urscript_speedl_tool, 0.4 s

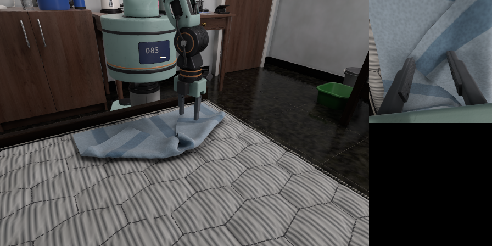R 20 340 636, 0 100 0, 80 1 -60, 46. Camera 914, 1 50 87, 100 -2 0

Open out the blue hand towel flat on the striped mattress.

speedl(in_tool([-0.001, -0.001, 0.032, 0.01, 0.00, 0.00]), a=5)
rq_move(133)
